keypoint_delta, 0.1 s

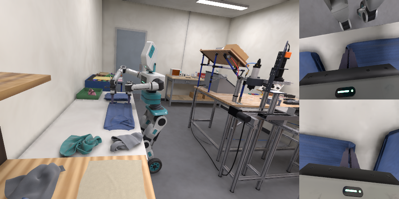R -406 619 1770, -1 100 -1, -17 1 99, 6. L -206 618 1803, 0 100 0, 16 0 -99, 4. Base. Camera 1455, 3 29 96, 100 -9 0

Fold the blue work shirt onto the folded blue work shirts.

R500504500499500506500500497 L500503500499500504501500496 B500500500
